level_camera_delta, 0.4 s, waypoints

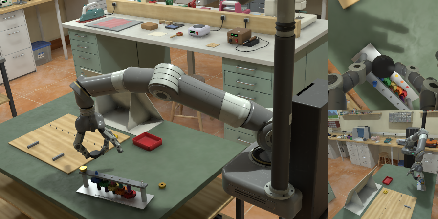R -355 903 1539, 1 100 0, 94 -1 35, 38, tips 0 -32 176, 30 100 174, 0 29 178, -30 98 175. Base. Camera 1042, -4 43 90, 100 8 0

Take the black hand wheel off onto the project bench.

R495540536500538501485t500515496i500494503m500477493r500497501 B500500500
